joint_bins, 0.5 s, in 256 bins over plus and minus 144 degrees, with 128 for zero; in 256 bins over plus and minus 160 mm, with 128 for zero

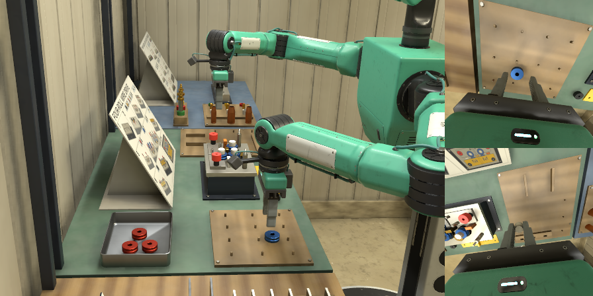R joints 91 48 -82 103 -87 98 -127, 579 -243 161, 0 0 -100, 5 -100 0, 19. L joints 82 70 -87 123 -95 88 -124, 467 335 62, 1 0 -100, 5 -100 0, 48. Torso joints 607. Base. Camera 613 1374 633, -3 -93 -36, -100 2 3

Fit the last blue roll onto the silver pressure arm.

128 128 128 128 128 128 128 0 126 128 127 129 126 126 128 111 128 128 128 128
